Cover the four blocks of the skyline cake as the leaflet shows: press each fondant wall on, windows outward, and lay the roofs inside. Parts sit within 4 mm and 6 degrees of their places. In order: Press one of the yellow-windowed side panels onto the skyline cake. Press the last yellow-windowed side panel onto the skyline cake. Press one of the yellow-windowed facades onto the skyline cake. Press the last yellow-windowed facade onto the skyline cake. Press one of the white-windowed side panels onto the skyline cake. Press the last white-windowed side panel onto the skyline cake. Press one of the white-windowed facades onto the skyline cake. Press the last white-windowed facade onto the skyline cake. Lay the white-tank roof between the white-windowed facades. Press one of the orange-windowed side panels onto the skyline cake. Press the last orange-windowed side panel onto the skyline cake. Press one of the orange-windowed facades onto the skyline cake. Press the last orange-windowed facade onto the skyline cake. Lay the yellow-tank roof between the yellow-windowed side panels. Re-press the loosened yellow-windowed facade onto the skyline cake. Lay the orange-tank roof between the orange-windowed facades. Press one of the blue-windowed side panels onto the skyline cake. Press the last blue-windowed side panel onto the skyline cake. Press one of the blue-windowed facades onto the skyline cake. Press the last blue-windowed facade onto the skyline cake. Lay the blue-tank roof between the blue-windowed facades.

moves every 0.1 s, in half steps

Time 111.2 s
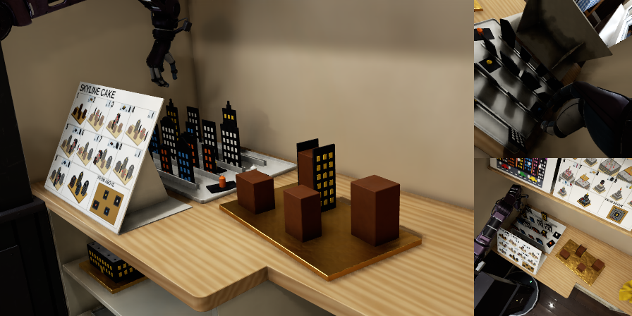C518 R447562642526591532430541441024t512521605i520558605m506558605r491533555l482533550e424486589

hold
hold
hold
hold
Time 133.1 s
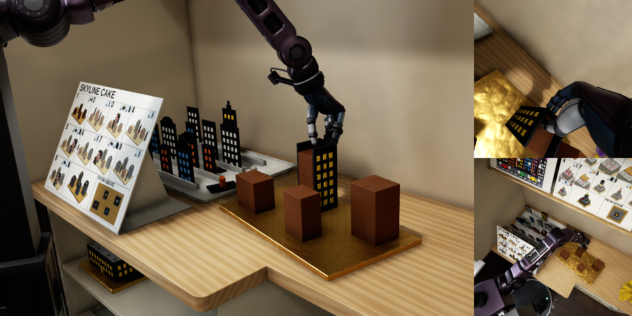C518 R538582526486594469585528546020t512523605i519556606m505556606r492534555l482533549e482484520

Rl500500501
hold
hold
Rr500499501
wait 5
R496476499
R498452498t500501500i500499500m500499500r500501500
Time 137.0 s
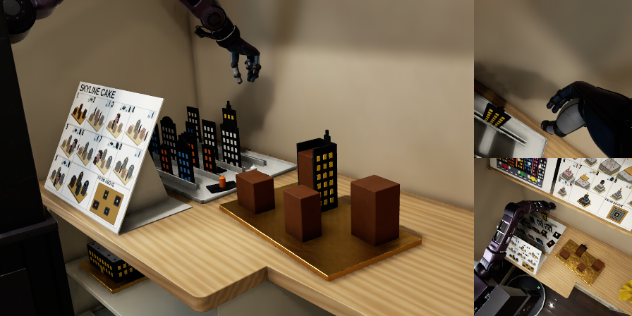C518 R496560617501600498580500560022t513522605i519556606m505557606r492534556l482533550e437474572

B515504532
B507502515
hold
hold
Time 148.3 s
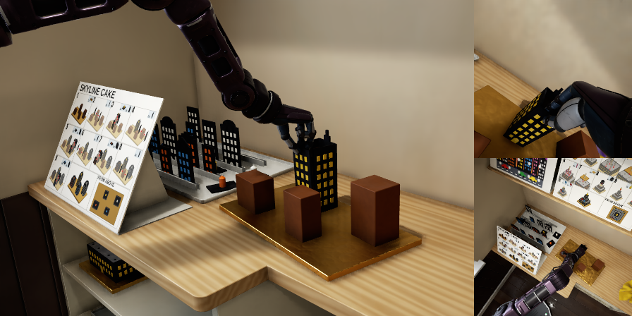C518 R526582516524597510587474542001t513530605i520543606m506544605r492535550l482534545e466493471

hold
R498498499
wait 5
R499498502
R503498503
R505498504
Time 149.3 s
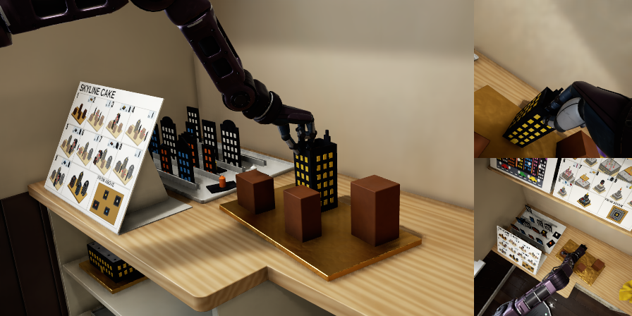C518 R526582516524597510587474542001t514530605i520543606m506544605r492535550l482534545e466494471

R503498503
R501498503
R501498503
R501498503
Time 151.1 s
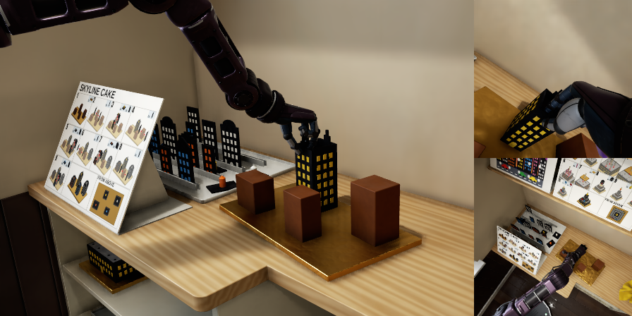C518 R528582517524597510587474542006t513525605i520543606m505545604r492535550l482534545e466495472

Ri500511501m500506501r500500502
R496498499t500501500i500505500r500500503
Rt500501500i500503500m500505501l500500501
Rl500500501
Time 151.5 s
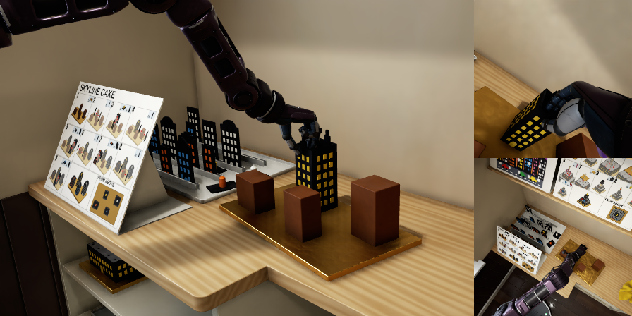C518 R528582517524597510587474542015t513524605i520552606m505551605r492535552l482534546e466495471

Rr500500502l500500501
Rl500500501
Rt500497500i500504500m500504500l500500501
Rr500499501l500500501
Rr500499501l501499503
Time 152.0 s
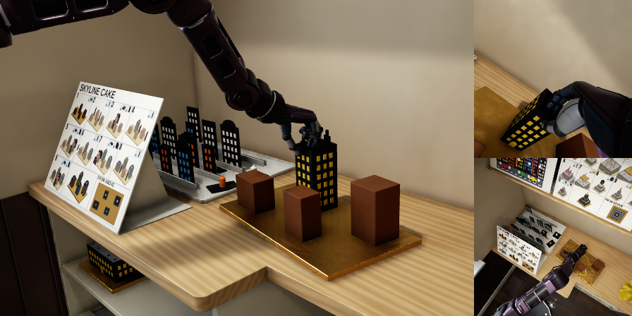C518 R528582517524597510587474542022t513522604i520556606m505557605r492535555l482534548e466495471

hold
Rl500500501
Rl500499500
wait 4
Rl500501500
hold
hold
R496478501
R496456501t500501500i500499500m500499500
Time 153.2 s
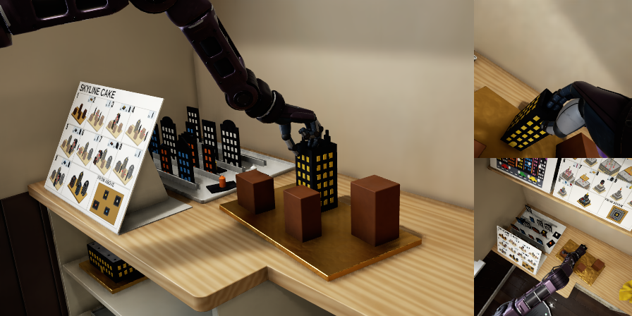C518 R528582517524597510587474542024t513521604i520558606m505558605r492534555l482533550e466494471

R496434499
R497426497499500502500
R499424497496502505500
R497430501495504509500
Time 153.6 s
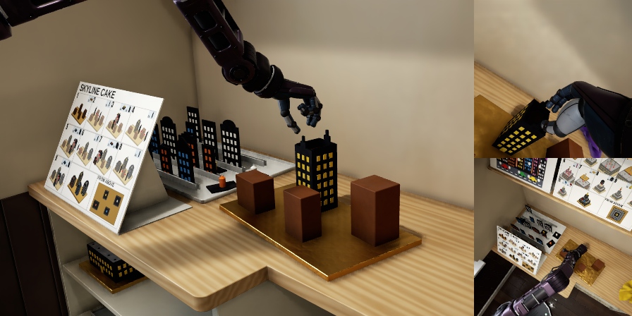C518 R528569516524597509587475542022t513522604i520557606m505557605r492534555l482533550e464483469

R490442509496504511500
R481454519495504513500
R467474529495504513500
R451486538495504513500
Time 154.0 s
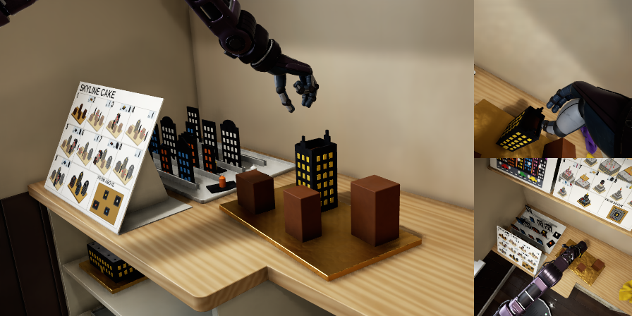C518 R525558519516599505590484540022t513522604i520557606m505557605r492534555l482533550e458474478

R434494549495504513500
R425494557495506513500
R422498560495506513500
R427502557494504513500e411514611
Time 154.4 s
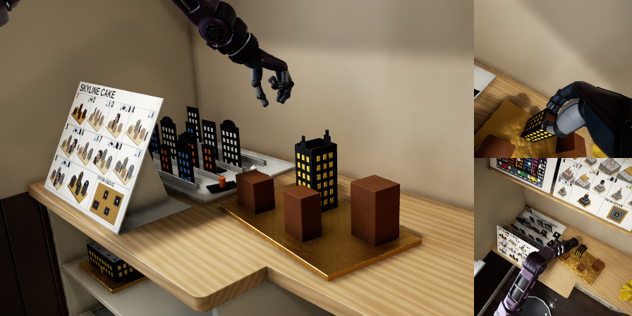C518 R511558529507600502593493537022t513522604i520557606m505557605r492534555l482533550e445470495

R438504550495504513500e419524593
R450502540496504511500
R469500521
R487498508
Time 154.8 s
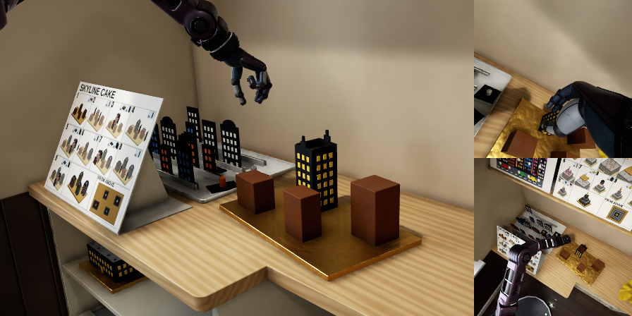C518 R501558538500600499594500535022t513522604i520557606m505557605r492534555l482533550e432473509

hold
hold
hold
hold
B500499501
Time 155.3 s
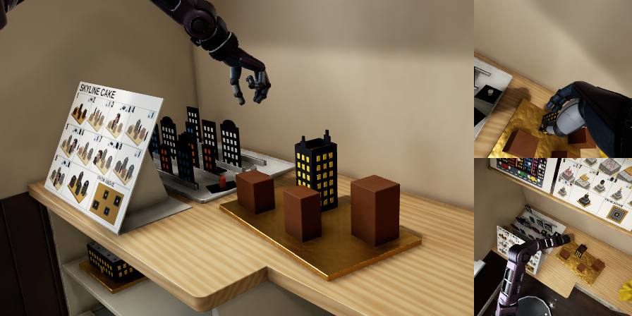C518 R501558538500600499594500535022t513522604i520557606m505557605r492534555l482533550e431473509

B504493509
B512483525
B520471542
B527461556
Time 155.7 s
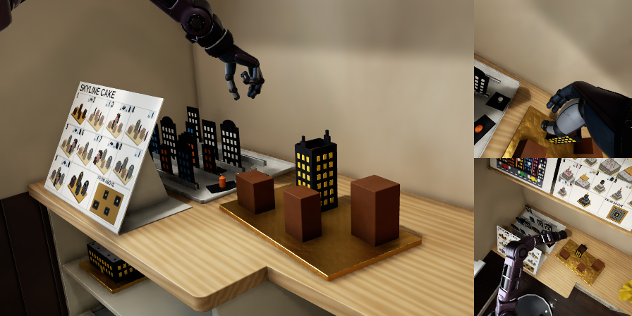C518 R497557552500600500591500541022t513522604i520557606m505557605r492534555l482533550e430474521

B531455564
B533454567
B531456563
B526463554
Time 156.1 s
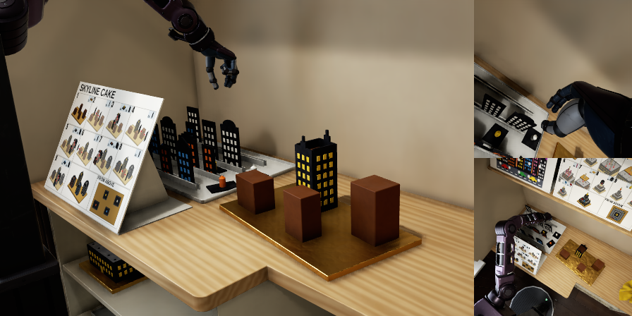C518 R482559597500600499582501557022t513522604i520557606m505557605r492534555l482533550e421473551

B519472541
B511484524
hold
hold
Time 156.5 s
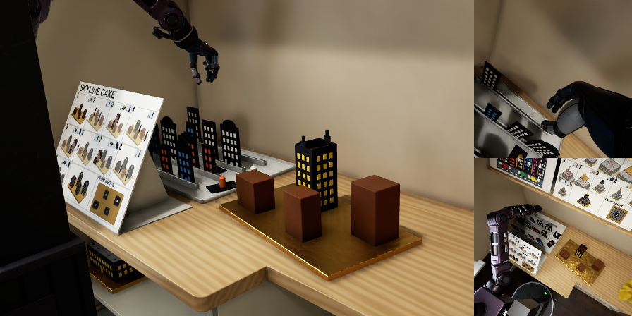C518 R472558615500600499577500564022t513522604i520557606m505557605r492534555l482533550e416473564

hold
hold
hold
hold
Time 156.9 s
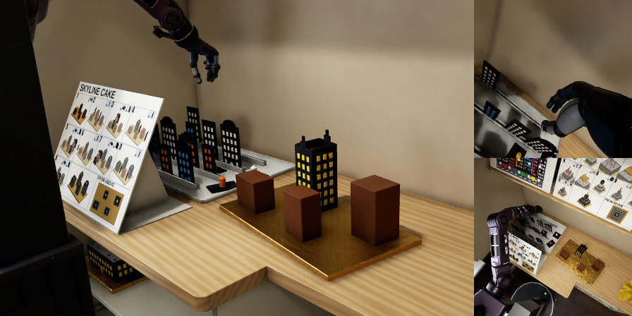C518 R472558614500600499577500564022t513522604i520557606m505557605r492534555l482533550e416474564

hold
hold
hold
hold
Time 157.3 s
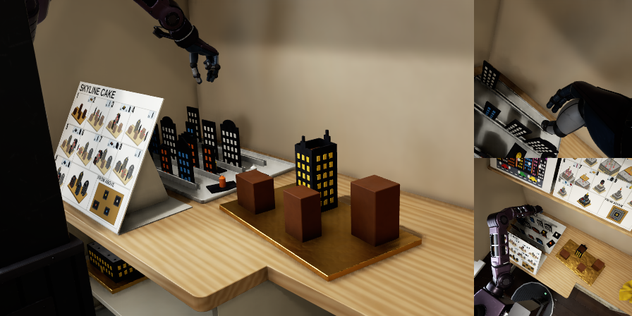C518 R472558613500600499577500564022t513522604i520557606m505557605r492534555l482533550e416473564

hold
hold
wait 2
R496520499
R494546501
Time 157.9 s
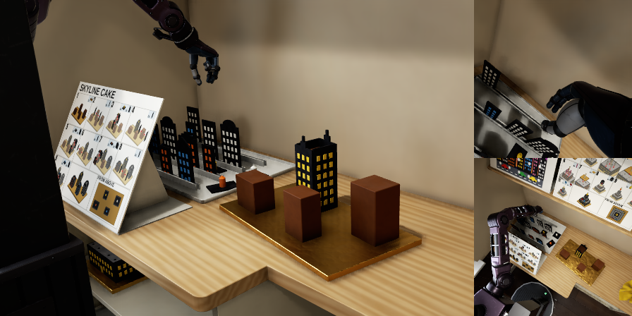C518 R472560614500600499577500564022t513522604i520557606m505557605r492534555l482533550e416474564

R496572499
R497584498
R497584498
R497580498
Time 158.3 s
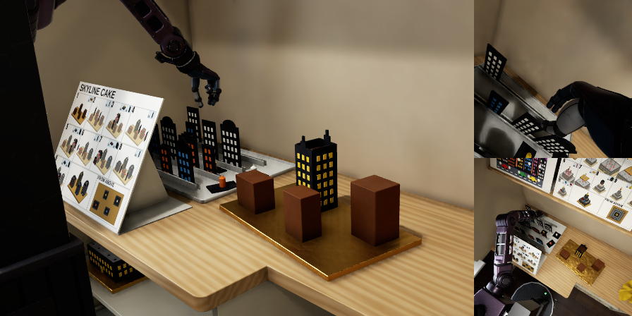C518 R472574614500600499577501564022t513522604i520557606m505557605r492534555l482533550e423482565

R498568499
R500558497e543546494
R500542497e537534491
R501530496e532528492
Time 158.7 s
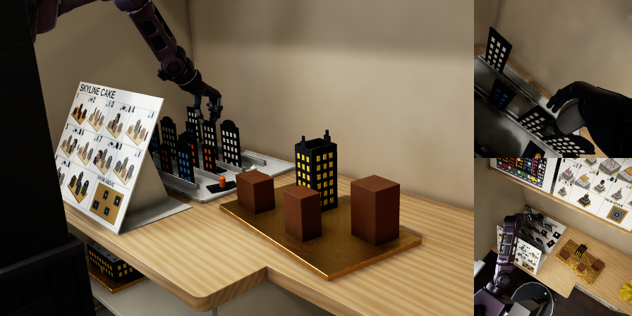C518 R472587614500600499577500564022t513522604i520557606m505557605r492534555l482533550e431491564

R500516497e512518497
Re506510499
hold
hold
hold
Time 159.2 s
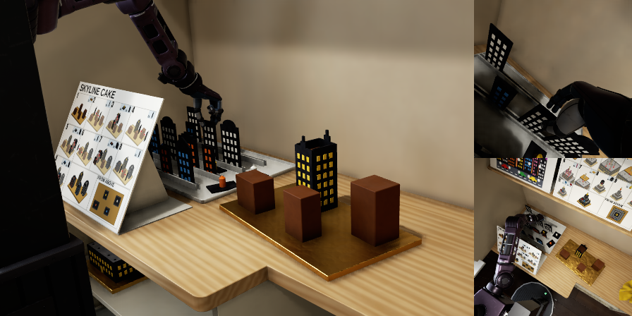C518 R472589614500600499577500564022t513522604i520557606m505557605r492534555l482533550e432492563

hold
hold
R499498494
hold
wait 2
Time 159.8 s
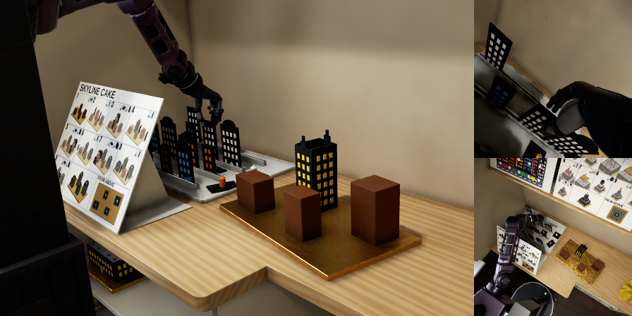C518 R472589614500600499577500564022t513522604i520557606m505557605r492534555l482533550e433492563

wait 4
Rt500504500i500494500m500495500
hold
Rt500504500i500493500m500495500
Rt500504500i500493500m500494500
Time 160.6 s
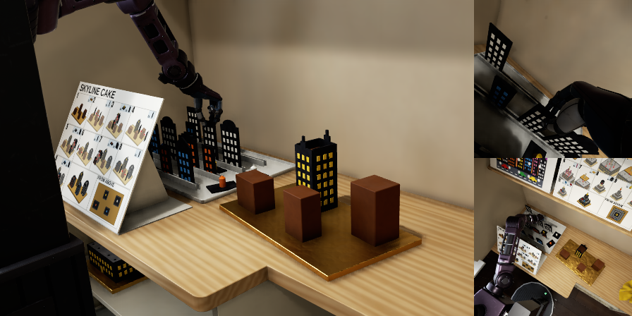C518 R472589614500600499577500564012t513526604i520550606m505551605r492534555l482533550e433492563

Rt500504500i500493500m500495500
Rt500504500i500493499m500494500
Rt500504500m500494500
hold
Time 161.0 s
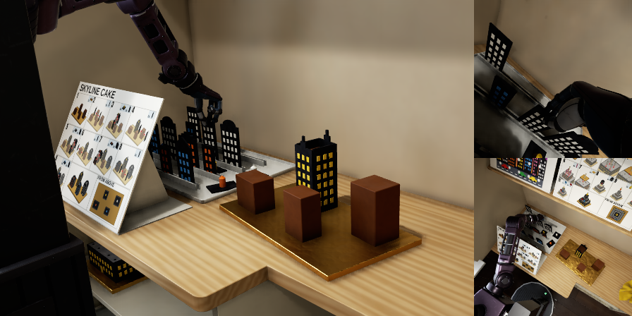C518 R472589614500600499577500564002t513530605i521544606m506544606r492534555l482533550e433492563

Rt500504499i499497499m500499499
Rt500506498i498496499m499499498r500500498l500500498
R498500496t500508498i498495499m499497498
Ri499494498r500500497
Rl500500498
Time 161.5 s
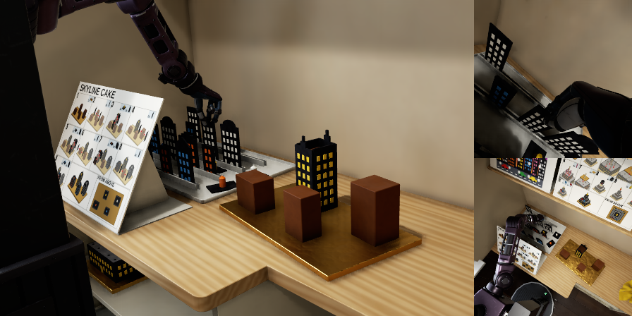C518 R472589614500600499577500564000t513530605i520542605m505544605r492534553l482533548e433492563

R498496496r500500498
R500476497501498498500i499497499m500499499r500500498l500500498e490486503
R500454497e483468502
R498438496501494498500e485454496
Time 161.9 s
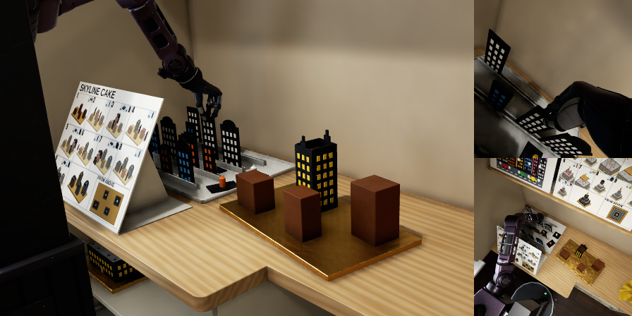C518 R472585614501600500576500564000t513529605i520542605m505543605r492534551l482533546e432489563

R497436498501490498500m500499500r499501499l500501499e498450486
R497432498501480498500
R498426496502472497500
R500418497504466495500
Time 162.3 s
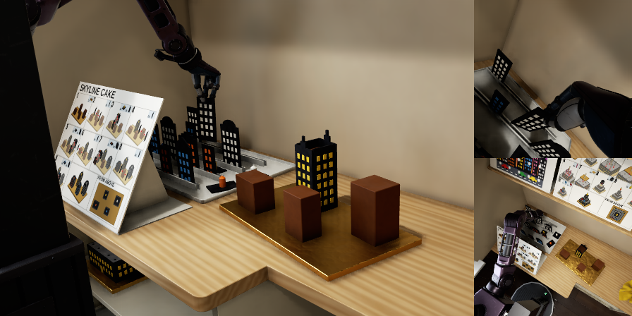C518 R472570614502600501566497575000t512530605i520541605m505545606r491535550l482534545e435478558

R500412497505462497500t502508497i499498499
R498410499505460497500
R497414498505462497500
R497424495504466498500
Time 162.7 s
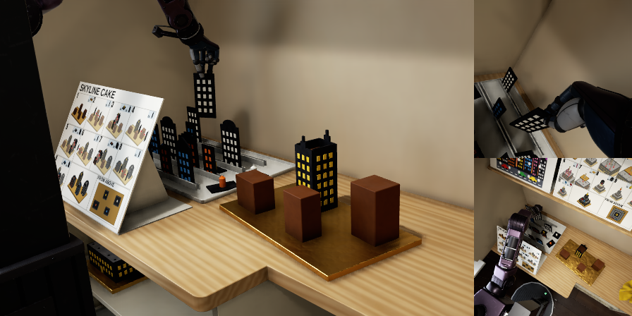C518 R472553613504600506545493589000t512530605i520541605m505545606r491535550l482534545e442467547

R497432495504468498500
R500446490504472498500
R502460484504476498500
R503470477503476500500
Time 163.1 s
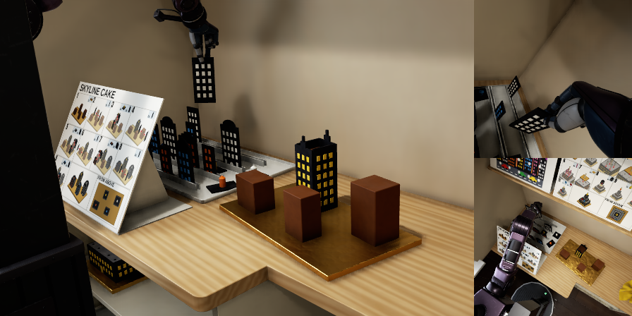C518 R473544611504600509528490595000t512530605i520541605m505545606r491535550l482534545e446461538

R505476471503474500500
R508484461504472498500
R512492453506472499500
R516498441506468499500
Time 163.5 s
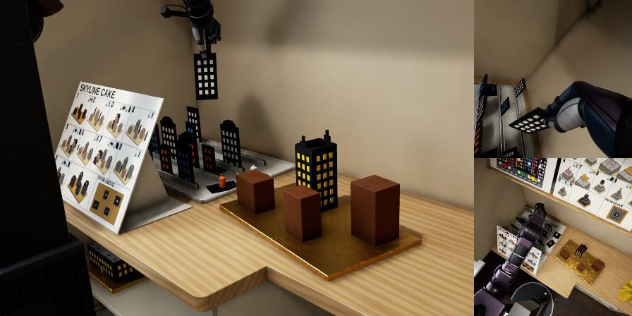C518 R475541603502599513510487599000t512530605i520541605m505545606r491535550l482534545e454461527

R518502432504462501500
R520500429506458499500
R520498429506458499500
R520496429506460502500
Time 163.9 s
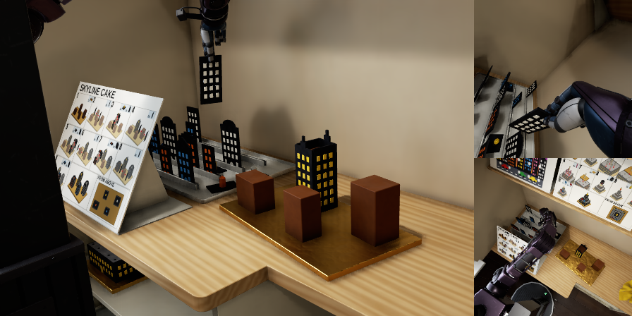C518 R480541590498599517483483597000t512530605i520541605m505545606r491535550l482534545e463466512

R520496429506460502500e529532444
R520498429506460502500e527536450
R520500429504458501500e522536459
R520500429503458502500
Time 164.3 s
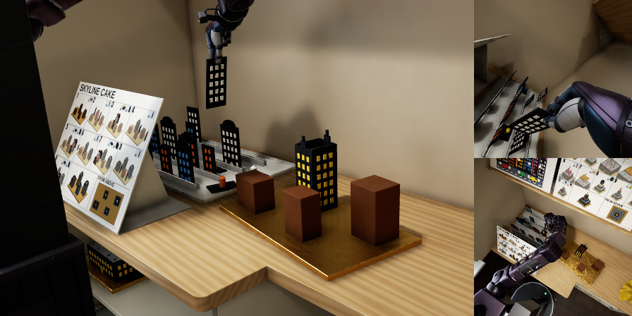C518 R484541576492598520457479588000t512530605i520541605m505545606r491535550l482534545e468472501

R520498429503460502500t503509498i500499500m500497498
R520498437503462502500
R518498442503466502500
R514496450502470504500
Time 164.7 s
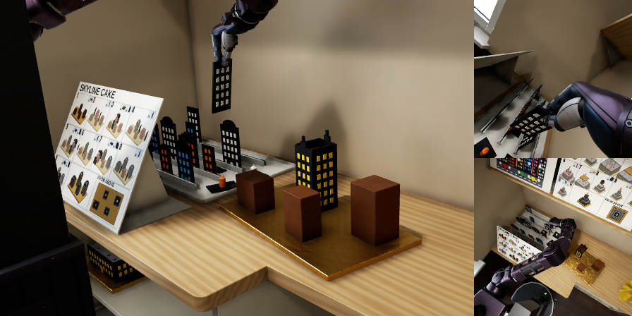C518 R489541564485597520438475574000t513531605i521543606m505545605r491535550l482534545e471478497

R511496457502474504500i498496499
R506496474
R500498490500494500500
hold
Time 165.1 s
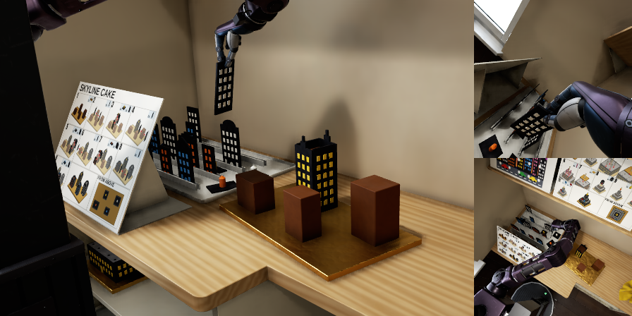C518 R490541559482596519432474568000t513531605i520543606m505545605r491535550l482534545e472480496

hold
hold
hold
R496498502
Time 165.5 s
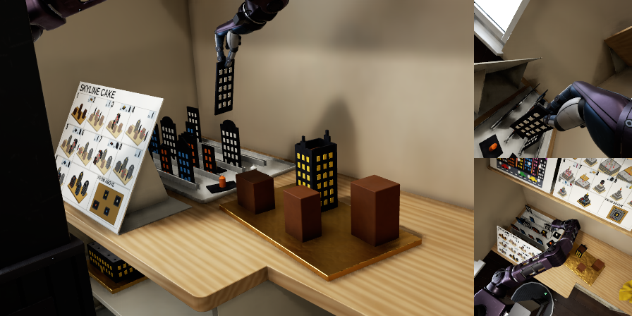C518 R490541559482596519432474568000t513531605i520543606m505545605r491535550l482534545e472480496

R495498506
hold
hold
hold
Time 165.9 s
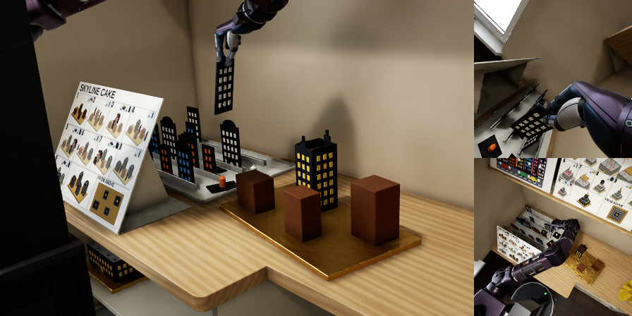C518 R490541560482597519432474568000t513531605i520543606m505545605r491535550l482534545e472480497

hold
B496500498
B489499494
B479498490
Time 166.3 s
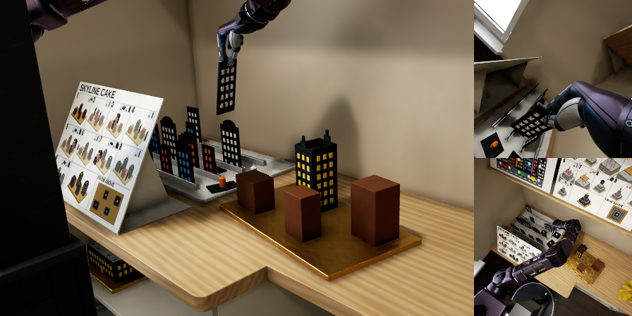C518 R493541557483597519432474569000t513531605i520543606m505545605r491535550l482534545e473480495

Rt500507497m500498499 B469497485
B461496481
B453495477
B448495474
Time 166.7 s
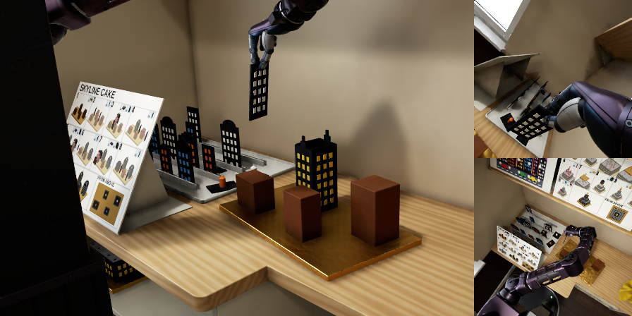C518 R512541538484597520437474573000t512531604i520543606m505545605r491535550l482534545e487480479

B444496472
B440495470
B439495470
B439495470
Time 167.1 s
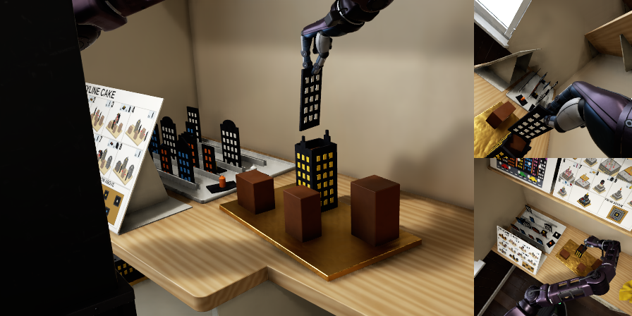C518 R537541508485596522443474578000t512531604i520543606m505545605r491535550l482534545e506480452

B442495471
B446495472
B451496475
B458497480
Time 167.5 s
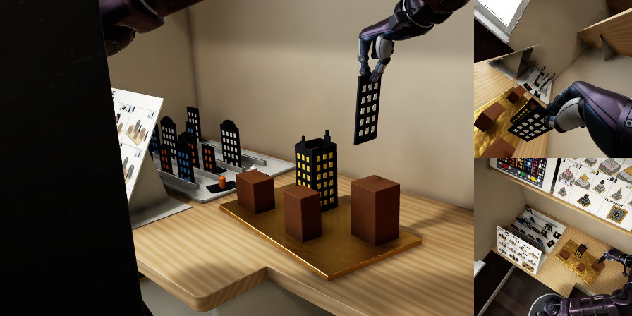C518 R556541479487596523450474582000t512531604i520543606m505545605r491535550l482534545e522480425

B466497484
B475497487
B485498492
B494500497
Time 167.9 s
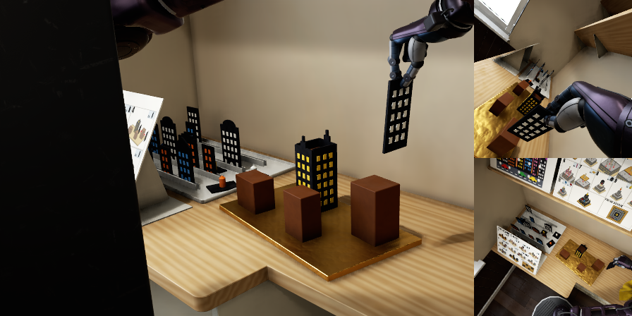C518 R564541467488596523452474584000t512531604i520543606m505545605r491535550l482534545e529480412

hold
Rt502507498
hold
R500500496
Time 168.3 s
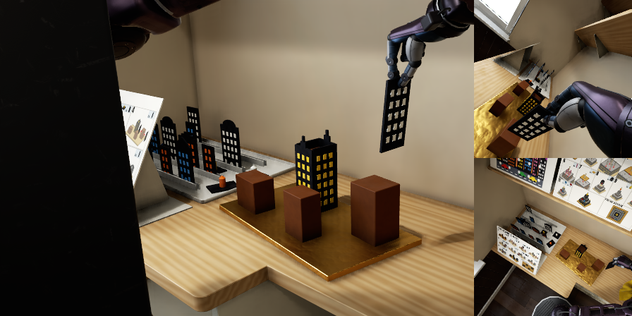C518 R563541468488597523452474584000t513531604i520543606m505545605r491535550l482534545e529480411

hold
hold
hold
hold
